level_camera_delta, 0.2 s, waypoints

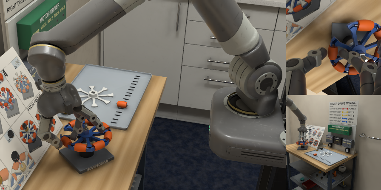R -177 742 1005, 11 99 9, 77 -14 62, 25, tips 0 -26 176, 30 102 173, 0 23 178, -30 99 175. Camera 1640, 3 51 86, 100 -5 0

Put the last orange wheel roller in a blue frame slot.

R500500500500500500502t500500500i500518487m500501500r500520487
